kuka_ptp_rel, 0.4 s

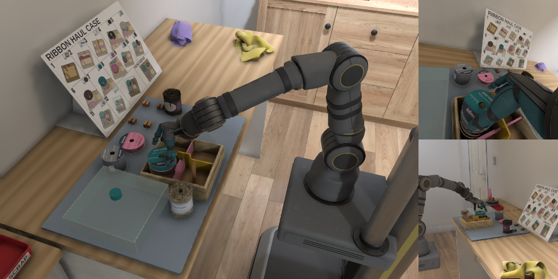R joints -12 8 22 102 -47 49 109, 513 185 102, 28 28 -92, 73 -69 1, 53, tips 13 -6 104, 13 83 106, 5 37 54. Torso joints 386. Base. Camera 180 770 749, 24 -70 -67, -95 -32 0

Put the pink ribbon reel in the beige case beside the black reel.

PTP_REL {A1 5.33, A2 13.08, A3 -0.57, A4 -18.83, A5 1.73, A6 5.33, A7 -14.34}
GRIP(58.5)
SET_thumb({thumb_x 0.0, thumb_y -4.6, thumb_z -1.2})
SET_index({index_x 0.0, index_y 3.6, index_z -1.6})
SET_middle({middle_x 0.0, middle_y 0.3, middle_z 7.3})
